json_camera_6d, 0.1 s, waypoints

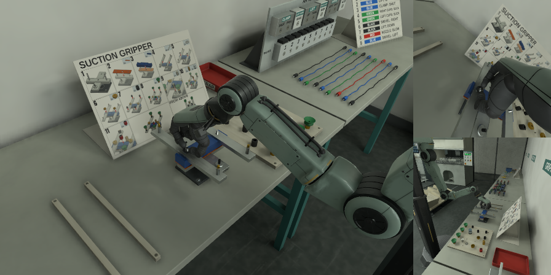R -50 33 890, -7 76 65, -71 -49 50, 7, tips 22 36 129, 24 71 131, 8 54 78, -13 50 69. Base. Camera 669, 6 -78 -62
{"arm": {"position": [-0.050, 0.033, 0.890], "rotation": [-0.698, 0.428, -0.574, -0.713, -0.489, 0.502], "gripper": 0.007, "thumb": [0.022, 0.036, 0.129], "index": [0.024, 0.071, 0.131], "middle": [0.008, 0.054, 0.078], "ring": [-0.013, 0.050, 0.069]}, "base": [0.000, 0.000, 0.000]}

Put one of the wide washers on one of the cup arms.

{"arm": {"position": [-0.050, 0.036, 0.893], "rotation": [-0.698, 0.431, -0.572, -0.712, -0.495, 0.497], "gripper": 0.003, "thumb": [0.022, 0.038, 0.128], "index": [0.024, 0.068, 0.129], "middle": [0.008, 0.054, 0.078], "ring": [-0.013, 0.049, 0.071]}, "base": [0.000, 0.000, -0.001]}
